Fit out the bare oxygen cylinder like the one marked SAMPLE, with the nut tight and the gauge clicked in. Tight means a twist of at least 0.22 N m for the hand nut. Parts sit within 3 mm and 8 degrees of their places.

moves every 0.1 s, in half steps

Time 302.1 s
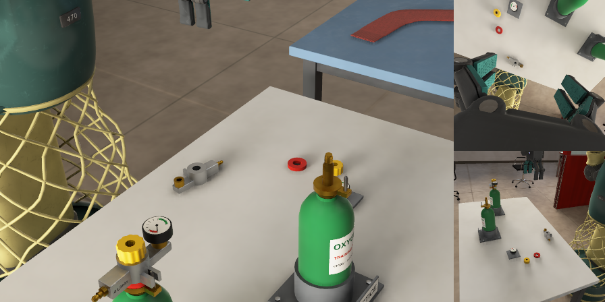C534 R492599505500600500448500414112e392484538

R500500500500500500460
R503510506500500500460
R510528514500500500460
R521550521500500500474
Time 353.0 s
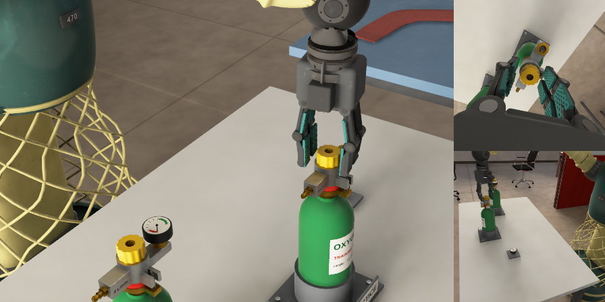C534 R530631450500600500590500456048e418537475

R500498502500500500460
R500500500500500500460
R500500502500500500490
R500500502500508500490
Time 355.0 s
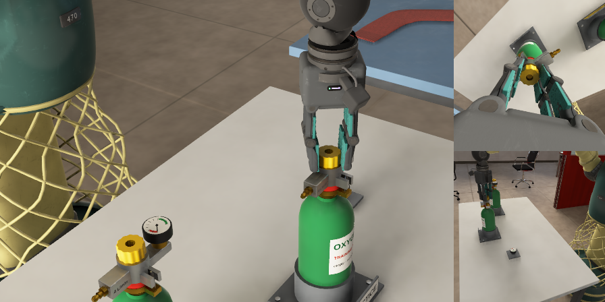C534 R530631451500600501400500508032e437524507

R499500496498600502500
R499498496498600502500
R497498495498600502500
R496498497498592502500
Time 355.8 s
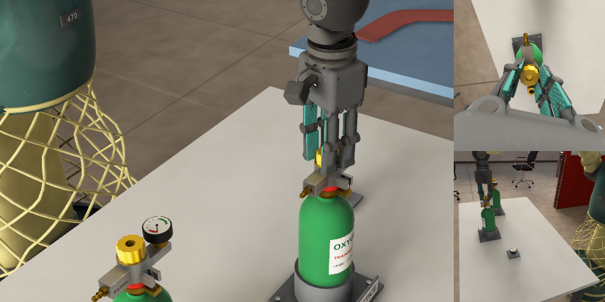C534 R530631451500600500453500588031e446525522

R498498498500508500500
R498498500500526500500
R498498500500544500500e510504515
R498500500500552502500
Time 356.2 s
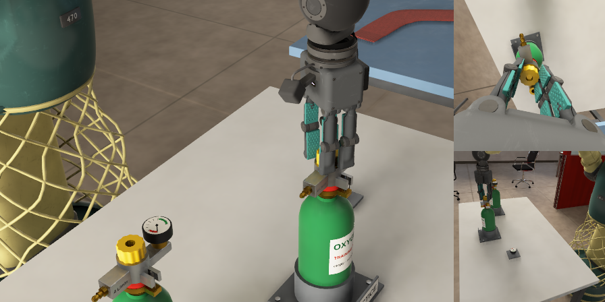C534 R530631451500600500467500594032e447525523

R498500500500552502500
R498500500500536500490
R496500497498516500490
R496500497498506500490
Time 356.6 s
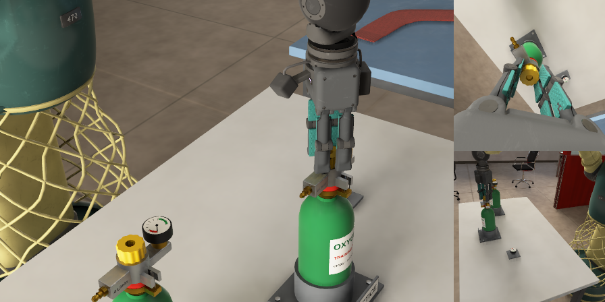C534 R530631451500600500490500599032e449526526

hold
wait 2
R496500499500502502532
hold
hold
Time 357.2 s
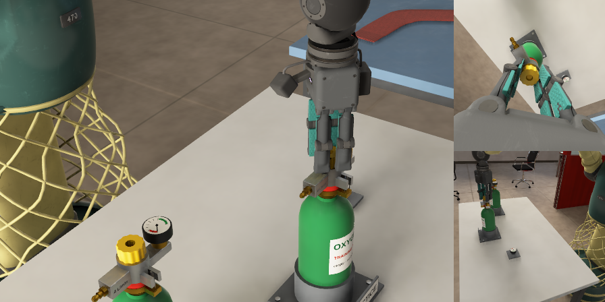C534 R530631451500600500490500600032e449526527

R496500499500502500500
hold
hold
hold
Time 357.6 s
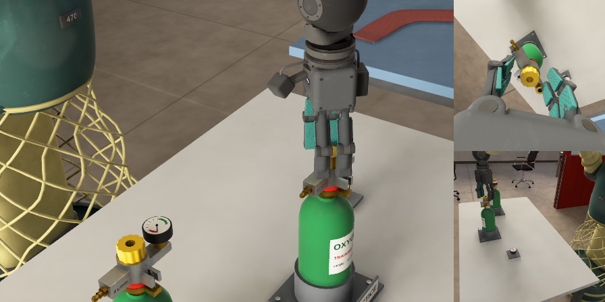C534 R530631450500600500492500600064e449526527

hold
R500488502
R499466504
R504450519500498500500
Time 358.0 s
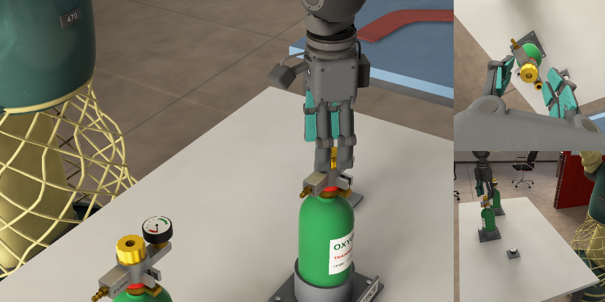C534 R530627451500600500491500600064e449525527

R507444539500492500500
R514458562500486500500
R519482581500480500500
R522510590500476502500
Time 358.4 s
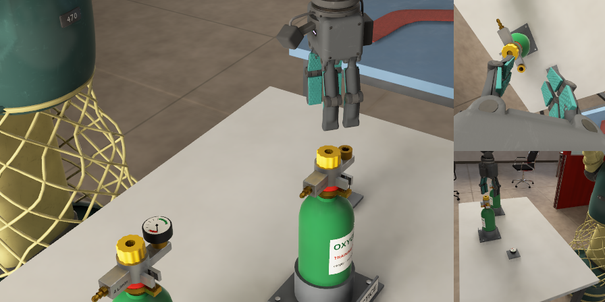C534 R533620466500600500479500598064e447519536

R524536590500474502500e499490524
R521556582500474500500e496494499
R515566571502474500500
R511574566502474500500
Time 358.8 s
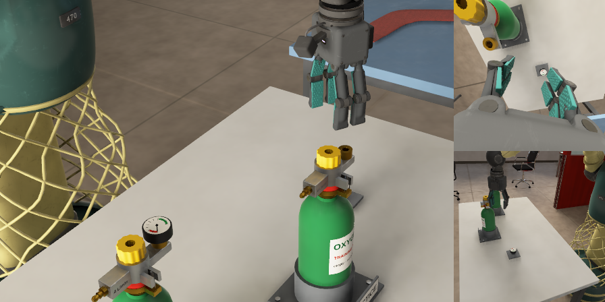C534 R538633483500600500460500592064e447519540

R514582560500474500500e518520502
R513588554500474500500e513522478
R511588550502474498500e516526474
R509588550502474498500e522532489
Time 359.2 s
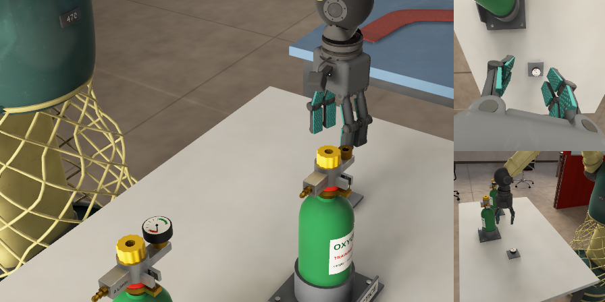C534 R540652495500600500442500582064e451524538

R513584552500474500500e526536500
R515584554500474500500
R513584552500474498500
R512586548500476498500
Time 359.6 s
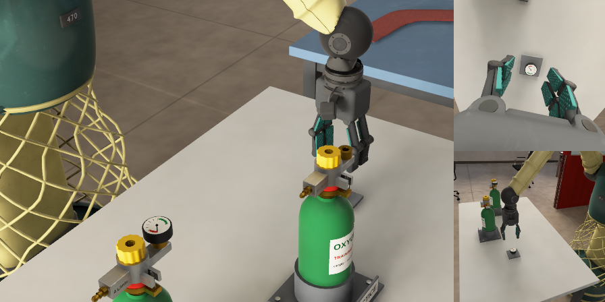C534 R544672507500600500427500568064e458533538

R509586538500480500500
R507576525500486500500
R504556513
R501530504500498498500
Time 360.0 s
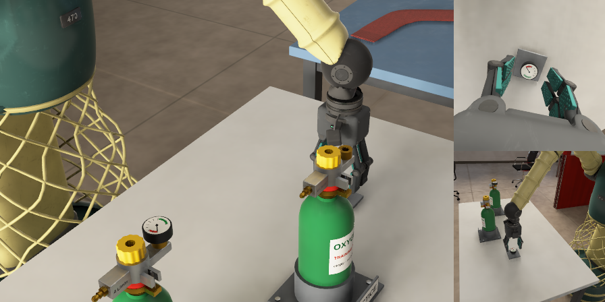C534 R545686511500600500421500562064e464543539

R500510502
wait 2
R500500500
hold
R500508500
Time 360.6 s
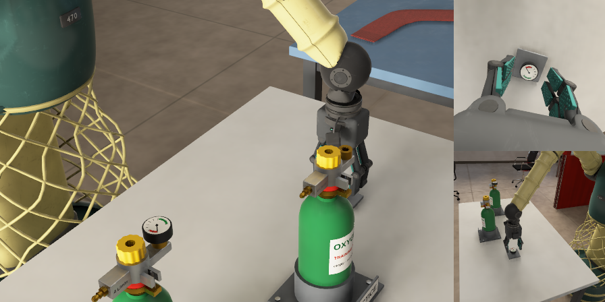C534 R545687511500600500421500562064e465544538

R500520500500498500500
R500528500
R500524500
R498516502
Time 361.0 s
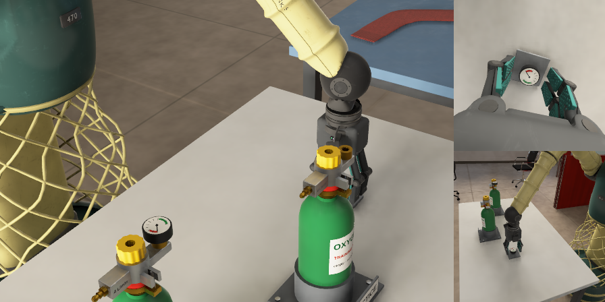C534 R545692511500600500421500561064e466547538

hold
hold
R500498500500500500460
R500500500500500500460
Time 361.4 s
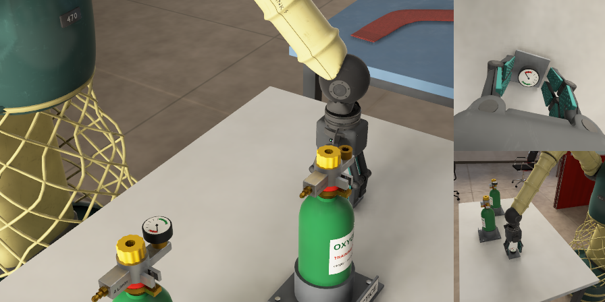C534 R545693511500600500421500561064e467548538

R500500500500500500460
R500500500500500500460
R500498500500500500490
R500498500500500500490
R500498500500500500490
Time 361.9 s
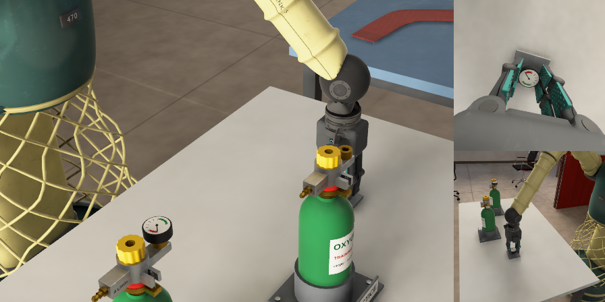C534 R545693511500600500421500561035e467548538

R500488500e495492495
R500472500e490482497
R500452500e483468504
R500440502e481462507
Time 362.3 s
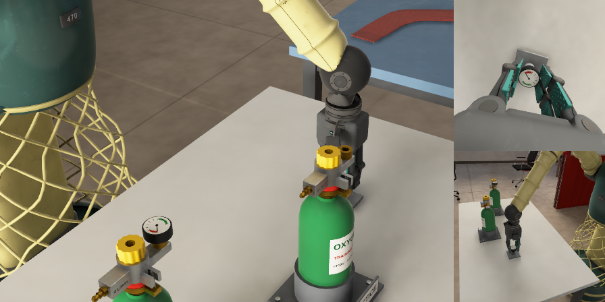C534 R545687511500600500421500561035e465544537

R500442500e483466508
R500458500e485476504
R500478500
hold
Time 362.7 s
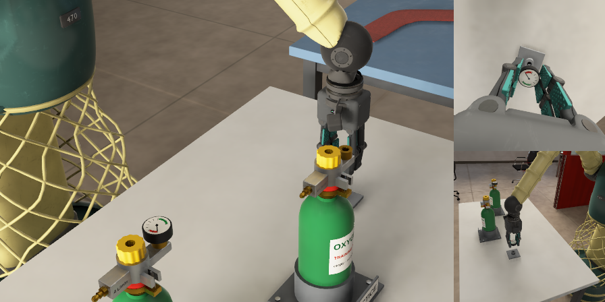C534 R545678511500600500421500561035e461538539

hold
hold
R499484490
R497464477
R493444465
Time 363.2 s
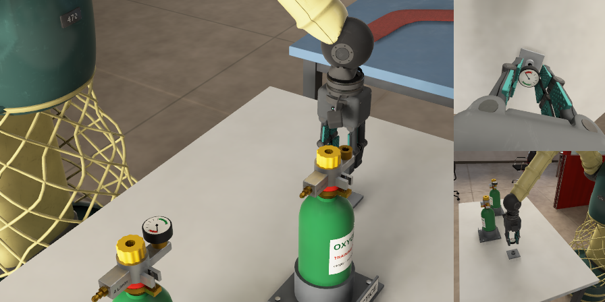C534 R545674509500600500421500561035e460536538

R492432455
R493424449500502500500
R493422449498502500500
R491420448e464462479
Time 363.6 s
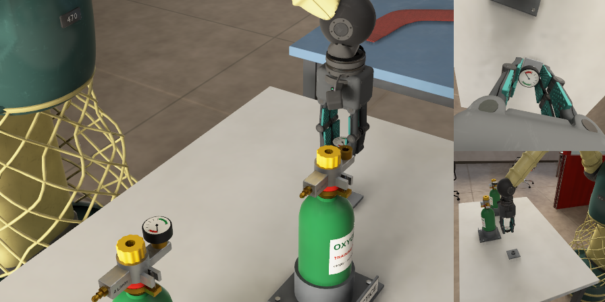C534 R543658498501600500421501562035e453528534

R489416448500502498500
R489414446500502498500
R491418444
R494420441498502500500
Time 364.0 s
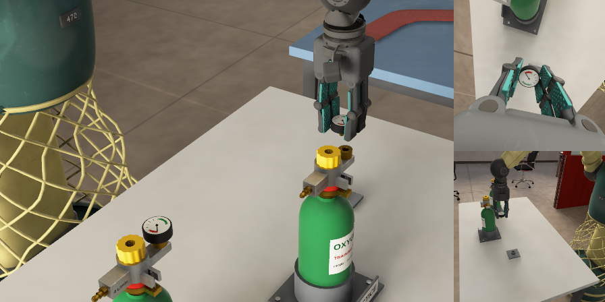C534 R541640486502600499422502562035e445520529

R494424437
R491430430
R490442426500502500500
R492468426
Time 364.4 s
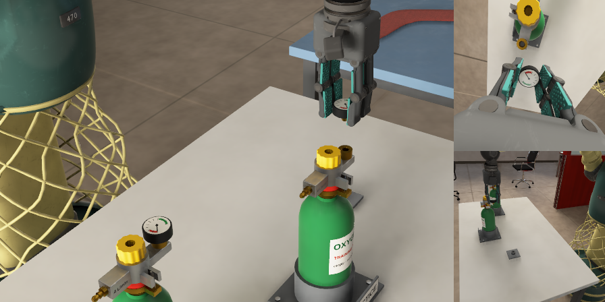C534 R539624471502600499423502563035e440518523

R493494430e494518455
R495516451
R496524471
R499514490
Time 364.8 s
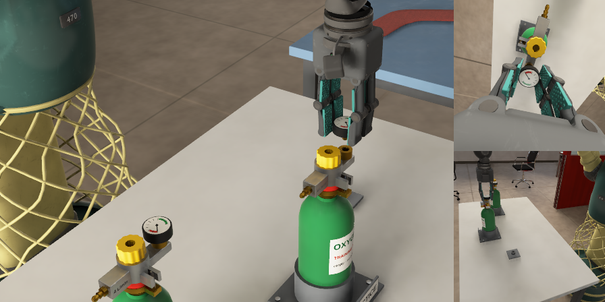C534 R537626460502600499423502564035e440522515

hold
hold
hold
R500508502
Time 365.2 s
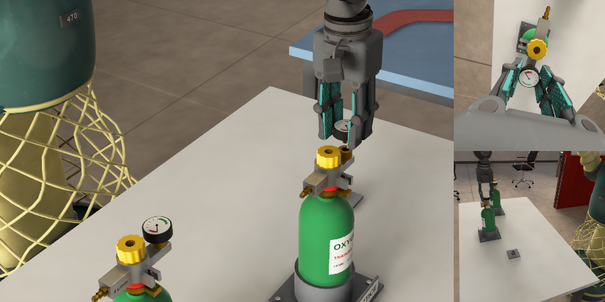C534 R537627459502600499423502564035e440522515

R499514504
R499516504
R499514504
R500514502
